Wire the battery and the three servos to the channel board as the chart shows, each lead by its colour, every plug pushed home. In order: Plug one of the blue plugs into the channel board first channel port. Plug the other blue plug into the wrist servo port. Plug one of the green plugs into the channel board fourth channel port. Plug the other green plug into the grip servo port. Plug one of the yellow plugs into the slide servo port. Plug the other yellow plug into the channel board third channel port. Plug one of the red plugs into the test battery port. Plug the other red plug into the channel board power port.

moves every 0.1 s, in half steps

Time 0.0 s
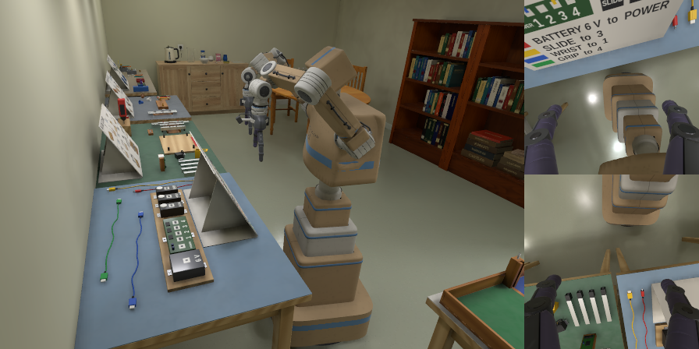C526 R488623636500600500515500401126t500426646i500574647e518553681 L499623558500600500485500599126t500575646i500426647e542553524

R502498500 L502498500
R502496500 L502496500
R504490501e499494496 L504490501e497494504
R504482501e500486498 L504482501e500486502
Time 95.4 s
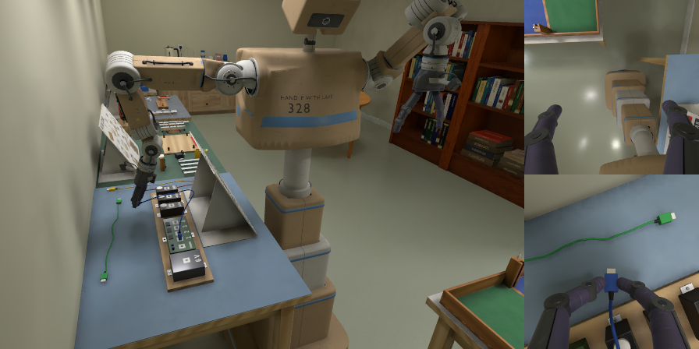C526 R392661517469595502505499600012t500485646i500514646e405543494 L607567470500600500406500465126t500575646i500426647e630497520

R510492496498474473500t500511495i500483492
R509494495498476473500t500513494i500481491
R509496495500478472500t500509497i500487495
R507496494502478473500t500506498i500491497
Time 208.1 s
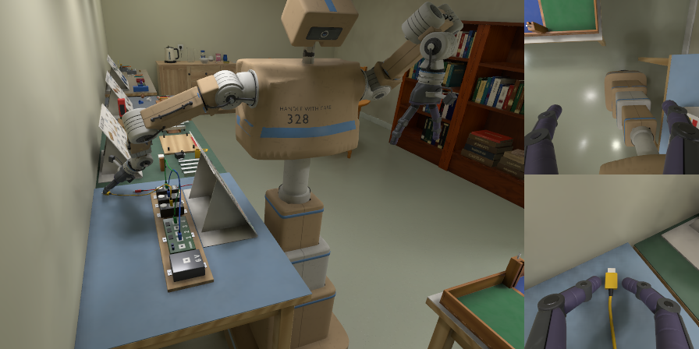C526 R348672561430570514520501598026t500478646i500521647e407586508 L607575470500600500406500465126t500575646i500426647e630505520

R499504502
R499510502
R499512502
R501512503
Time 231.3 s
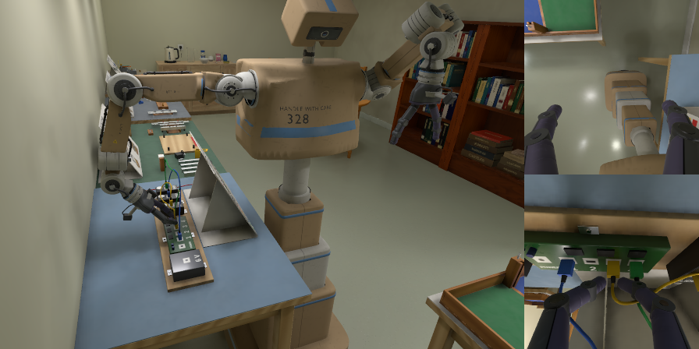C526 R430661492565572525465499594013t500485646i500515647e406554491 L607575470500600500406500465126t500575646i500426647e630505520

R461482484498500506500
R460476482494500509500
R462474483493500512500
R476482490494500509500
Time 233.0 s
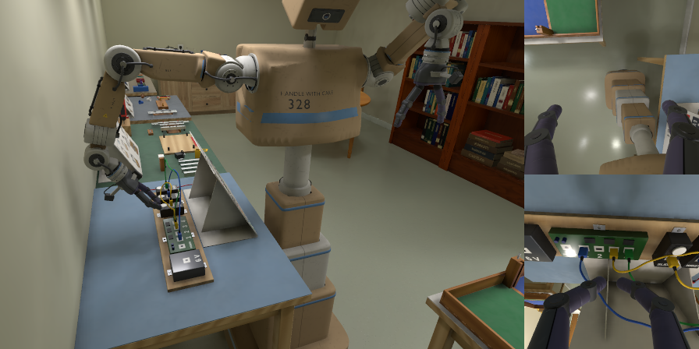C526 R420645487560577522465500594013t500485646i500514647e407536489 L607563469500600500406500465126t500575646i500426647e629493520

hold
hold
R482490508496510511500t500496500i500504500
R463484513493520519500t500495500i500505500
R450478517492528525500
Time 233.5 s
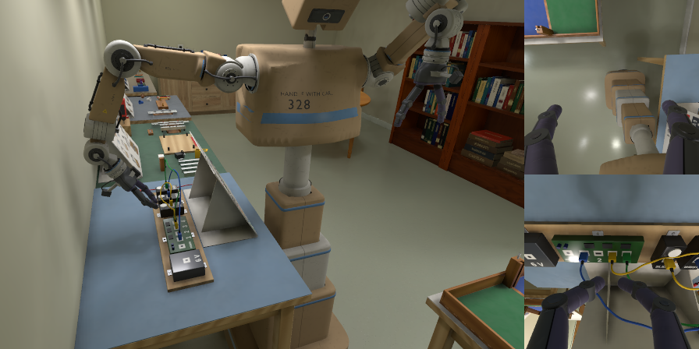C526 R416643488556581517471500596018t500482646i500517647e407532490 L607562469500600500406500465126t500575646i500426647e629493520

R450480519492526525500
R451484521494526526500
R452488524496524526500
R454490529497522529500
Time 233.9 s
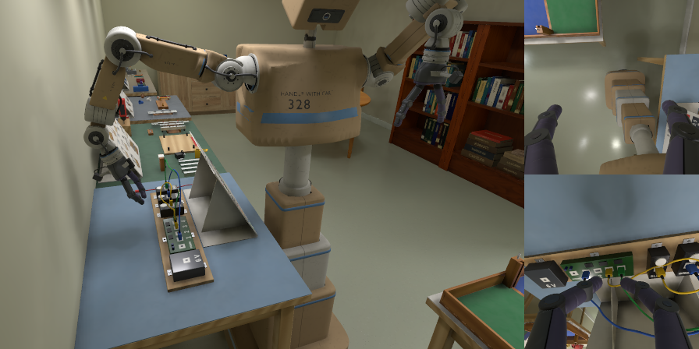C526 R405641491542591505489500599022t500480646i500519647e407525494 L607562470500600500406500465126t500575646i500426647e629493520

R454490534496520531500
R459490538498520532500
R462492541500518532500
R461494545501516535500
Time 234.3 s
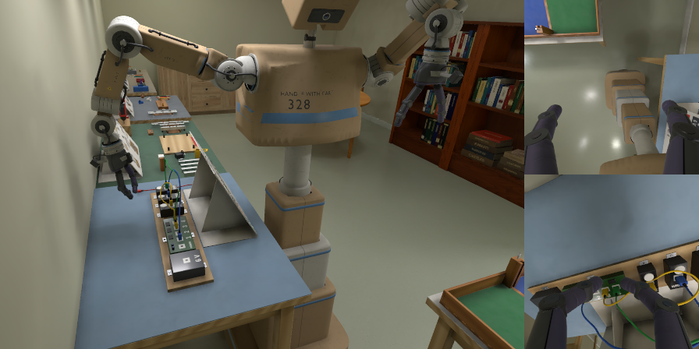C526 R396640498522598499503500600022t500480646i500519647e408520497 L607562470500600500406500465126t500575646i500426647e629493520

R462498547501514535500
R465500551502514533500
R467502556504514534500
R466502558504512534500
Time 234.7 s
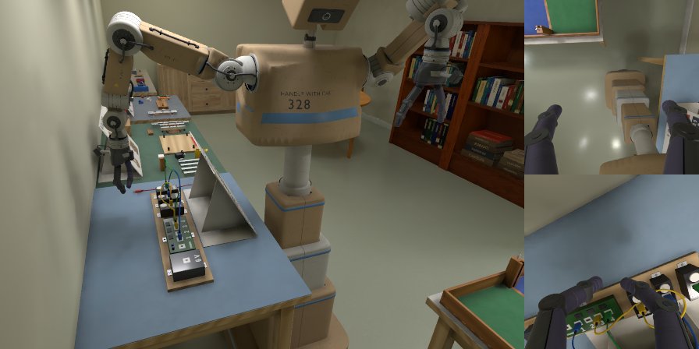C526 R388640508498600500513500599022t500480646i500519647e409518498 L607562470500600500406500465126t500575646i500426647e629493520

R465504561505510536500
R464510563505508536500
R461514571507508537500
R460516579506504535500e485564490
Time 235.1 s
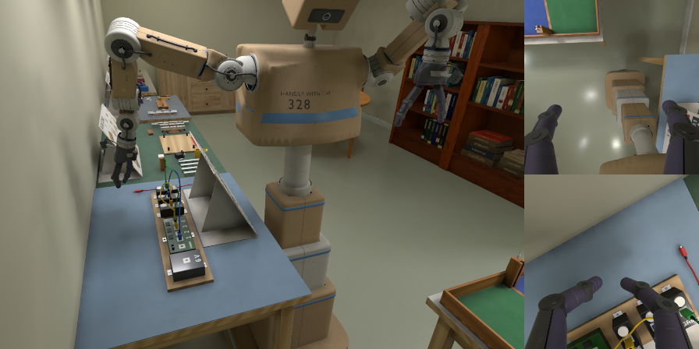C526 R379643521474596505520501598022t500480646i500519647e407524498 L607562470500600500406500465126t500575646i500426647e629493520

R460516583506498533500e486586481
R461518588505494530500
R461520588504490527500
R463524587502486527500e493624519
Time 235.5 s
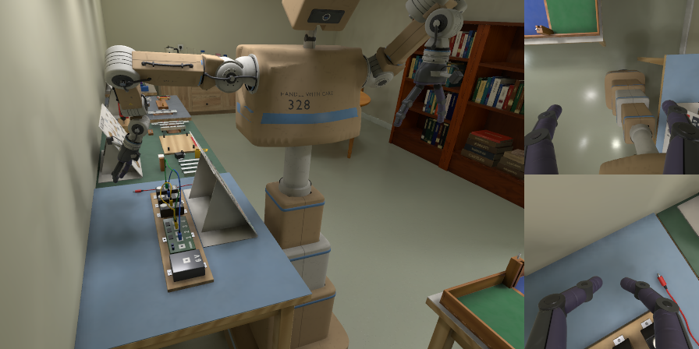C526 R370646538454589507517501599023t500480646i500519647e404543496 L607562469500600500406500465126t500575646i500426647e629493520

R465530587502482527500
R468538591502480527500e502612572
R479550580500476526500
R499550573500474526500
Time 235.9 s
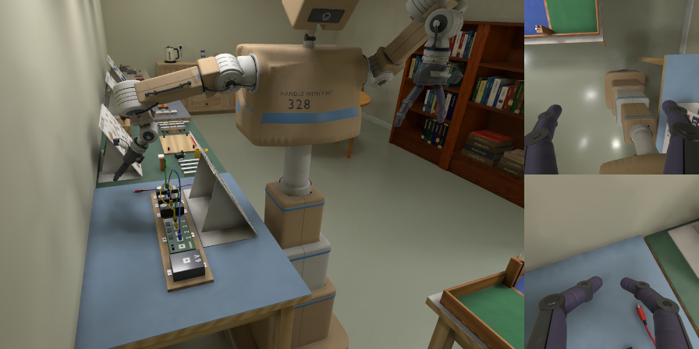C526 R363654554439579501502501600023t500480646i500519647e405566507 L607562470500600500406500465126t500575646i500426647e629493520

R523556567499470523500
R546562563499468519500
R558562555497470514500
R557550540498478510500
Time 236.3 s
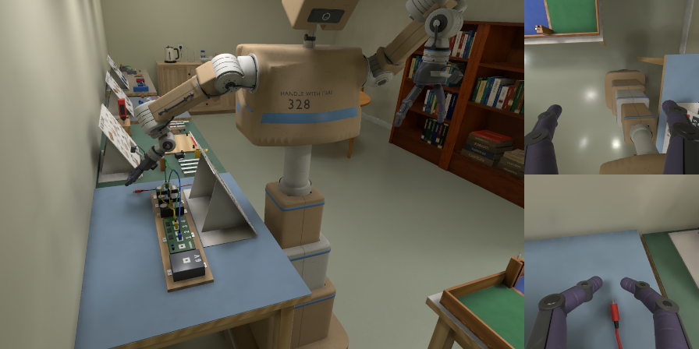C526 R370666566431571486482501598023t500480646i500519647e414585526 L607562470500600500406500465126t500575646i500426647e629493520

R547534523498486506500
R527518508
R510506502500498500500
R502500501
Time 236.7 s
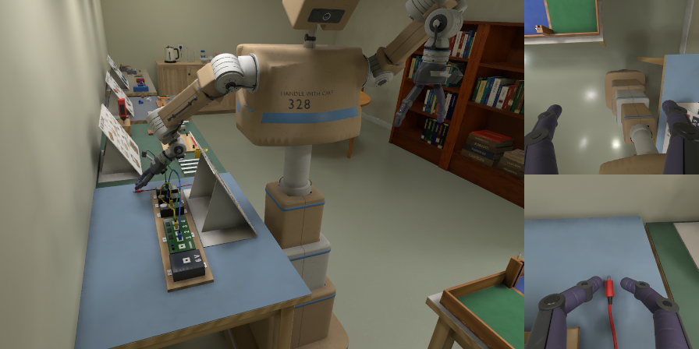C526 R376670568430569482475501597023t500480646i500519647e419590532 L607562470500600500406500465126t500575646i500426647e629493520

hold
hold
hold
R504508500500494500500
R507518498501490498500
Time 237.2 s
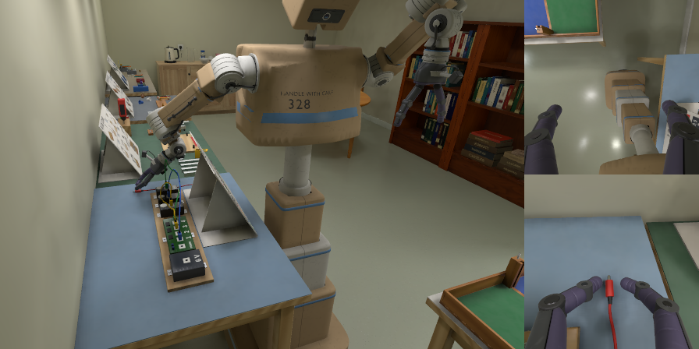C526 R376671568431569481474501597023t500480646i500519647e419590533 L607562470500600500406500465126t500575646i500426647e629493520

R506522500
R502516501
R500512500
R502508501
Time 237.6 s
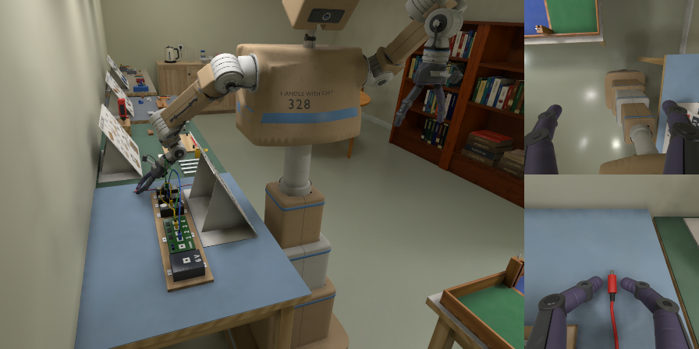C526 R377675568432570479471501596023t500480646i500519647e421592535 L607562470500600500406500465126t500575646i500426647e629493520

R503504503
R503502503500500500500
hold
Ri500501500
Rt500504500i500496500
